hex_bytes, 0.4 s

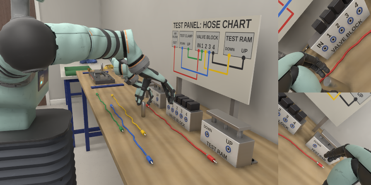R 50 219 671, 0 100 0, 98 0 19, 81, tips 13 -10 103, 20 89 104, 6 90 105. L 21 340 1013, 0 100 0, -94 0 -33, 37, tips 12 -15 104, 20 -64 105, 5 -64 105. Base. Camera 411, 0 27 96, 100 0 0

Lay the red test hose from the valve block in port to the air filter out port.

80080080080080080000080080080080080080080080080081580680A8008008008B2800800800800800800800800800800800800
